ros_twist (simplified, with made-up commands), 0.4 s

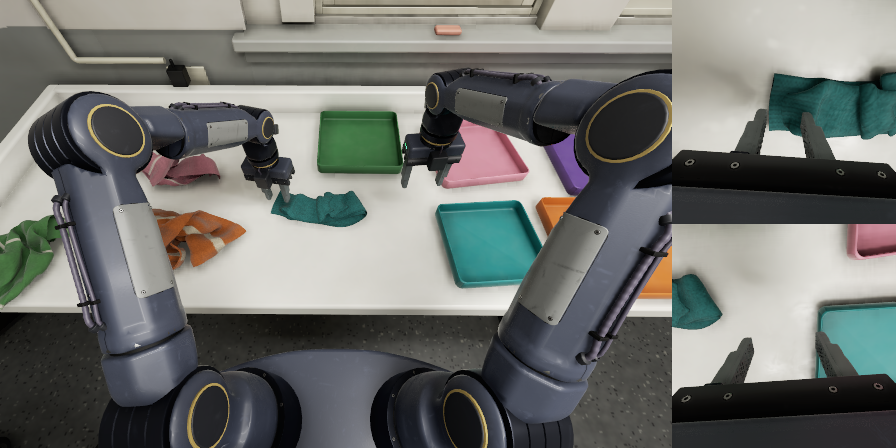R 528 -195 137, 0 0 -100, 9 -100 0, 70. L 562 151 40, -2 -8 -100, -23 -97 8, 38. Base. Head 0 56. Camera 45 0 682, 56 0 -83, 0 -100 0

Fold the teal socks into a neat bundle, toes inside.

right_twist: {linear: {x: 0.000, y: 0.000, z: 0.000}, angular: {x: 0.00, y: 0.00, z: 0.00}}
right_gripper: {position: 0.070}
left_twist: {linear: {x: 0.001, y: 0.008, z: -0.039}, angular: {x: 0.00, y: 0.00, z: 0.00}}
left_gripper: {position: 0.038}
cmd_vel: {linear: {x: 0.000, y: 0.000}, angular: {z: 0.000}}
head: {pan: 0.00, tilt: 0.00}
